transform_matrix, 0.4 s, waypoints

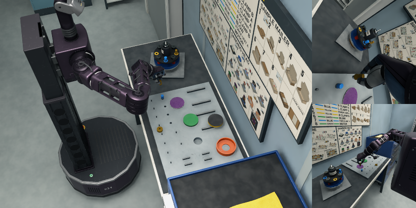R 417 -129 136, 26 -22 -94, 65 76 0, 3, tips 13 28 105, 13 50 105, 6 37 54, -9 35 48, -18 35 44. Base. Camera 131 -1399 1577, 12 61 -78, 96 -28 -7
matrix: -0.712 0.652 0.260 0.417 0.613 0.758 -0.223 -0.129 -0.343 0.000 -0.939 0.136; gripper: 0.003; thumb: 0.013 0.028 0.105; index: 0.013 0.050 0.105; middle: 0.006 0.037 0.054; ring: -0.009 0.035 0.048; little: -0.018 0.035 0.044
base: 0.000 0.000 0.000

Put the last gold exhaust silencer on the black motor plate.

matrix: -0.866 0.392 0.312 0.433 0.374 0.920 -0.116 0.023 -0.333 0.016 -0.943 0.163; gripper: 0.000; thumb: 0.015 0.036 0.103; index: 0.014 0.042 0.104; middle: 0.005 0.037 0.055
